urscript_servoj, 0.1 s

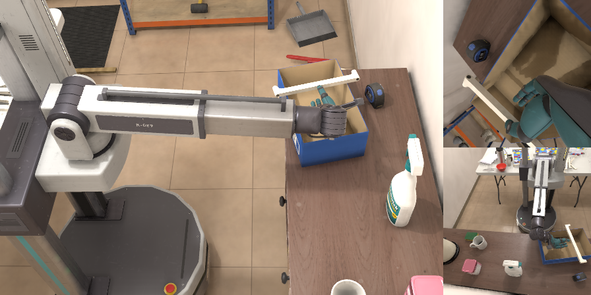R joints 3 87 208 51 -94 71, 727 164 124, -20 98 -3, 16 0 -99, 38, tips 15 21 122, 21 74 123, 4 74 123, -13 75 119, -28 76 107. Torso joints 577. Camera 582 -917 1278, -10 61 -79, 99 5 -9
servoj([0.0518, 1.5134, 0.208, 0.8950, -1.6448, 1.2422])
rq_move(151)
set_thumb([0.015, 0.021, 0.122])
set_index([0.021, 0.074, 0.123])
set_middle([0.004, 0.074, 0.123])
set_ring([-0.013, 0.075, 0.119])
set_little([-0.028, 0.076, 0.107])
set_torso([0.577])

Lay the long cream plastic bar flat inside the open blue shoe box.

servoj([0.0469, 1.5138, 0.208, 0.8926, -1.6443, 1.2426])
rq_move(150)
set_ring([-0.013, 0.074, 0.119])
set_little([-0.028, 0.076, 0.108])
